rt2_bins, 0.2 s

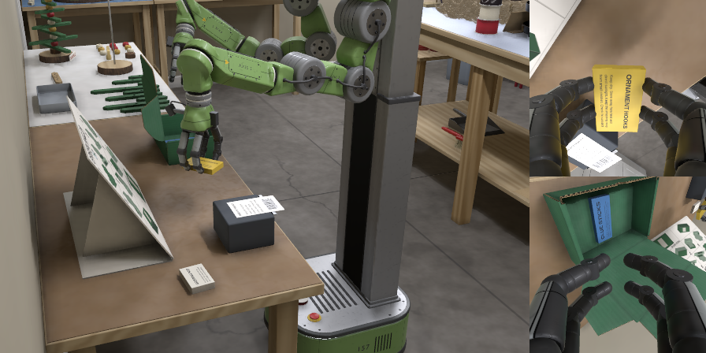R 491 -218 1030, 32 63 -71, 2 74 67, 14, tips 19 -15 147, 18 15 147, -18 15 147, -18 -15 147. L 564 313 969, 1 0 -100, -73 -68 -1, 47, tips 19 32 146, 18 -31 146, -18 -31 146, -18 32 146. Base. Camera 906 1647 1574, -32 -85 -42, -94 35 1

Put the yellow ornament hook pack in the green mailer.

0 128 128 128 128 128 128 227 128 128 128 128 128 128 128 128 128 128 128 128 123 95 139 128 129 109 190 128 128 128 128 128 128 128 128 128 128 128 128 128 128 128
